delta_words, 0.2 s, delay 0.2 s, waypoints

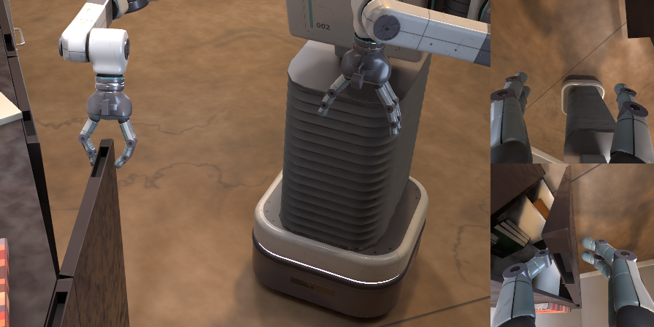R -262 874 1264, -2 93 -37, 100 1 -5, 35, tips 0 -31 146, 12 22 146, -12 22 146. L 246 727 1216, 0 100 0, -91 0 41, 126, tips 0 75 145, 12 -74 147, -12 -74 147. Camera 1607, 2 57 82, 100 -3 0

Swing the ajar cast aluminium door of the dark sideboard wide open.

R right 88 down 1 near 13 tipaway 2 cw 10 tipright 3 close 35t500528490i500483494m500483494 L right 0 tipaway 0
